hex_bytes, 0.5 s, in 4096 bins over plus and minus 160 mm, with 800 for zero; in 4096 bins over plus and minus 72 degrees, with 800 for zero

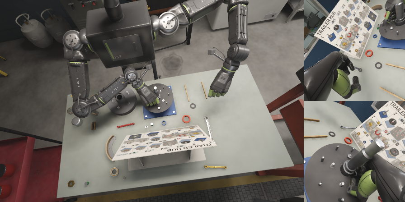R -87 841 371, 6 100 3, 67 -2 -74, 12, tips 17 28 106, 18 66 108, 7 43 74, -10 41 66, -21 40 59. L 230 746 362, 1 100 0, 54 0 84, 8, tips 18 -30 106, 18 -63 108, 7 -43 74, -10 -40 66, -22 -39 60. Base. Camera 1761, -10 91 40, 99 11 0

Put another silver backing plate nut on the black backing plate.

806816821800800800F317FE8437FA8017BB7FB8008008008008008008008008008068037FC800800800EC3800800800800800800800800800800800800800800800800800800
